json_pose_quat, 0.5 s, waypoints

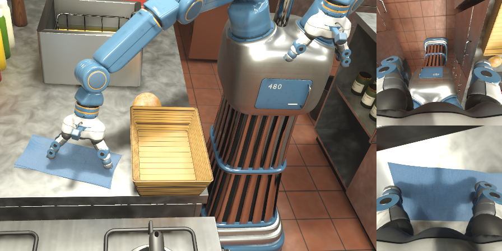R 498 -664 41, 32 -15 -94, -28 -96 5, 115, tips 0 -76 113, 15 69 118, -15 75 115. L 441 -78 338, 0 0 -100, 0 -100 0, 115, tips 0 72 116, 15 -71 117, -15 -71 117. Camera 1312 -578 825, -76 17 -63, 12 98 12
{"right": {"position": [0.498, -0.664, 0.041], "rotation": [0.051, 0.974, -0.137, 0.170], "gripper": 0.115, "thumb": [0.000, -0.076, 0.113], "index": [0.015, 0.069, 0.118], "middle": [-0.015, 0.075, 0.115]}, "left": {"position": [0.441, -0.078, 0.338], "rotation": [0.000, -1.000, 0.000, 0.000], "gripper": 0.115, "thumb": [0.000, 0.072, 0.116], "index": [0.015, -0.071, 0.117], "middle": [-0.015, -0.071, 0.117]}}

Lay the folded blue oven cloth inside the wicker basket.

{"right": {"position": [0.510, -0.640, 0.043], "rotation": [0.046, 0.981, -0.113, 0.153], "gripper": 0.107, "thumb": [0.000, -0.066, 0.116], "index": [0.015, 0.063, 0.117], "middle": [-0.015, 0.064, 0.117]}}
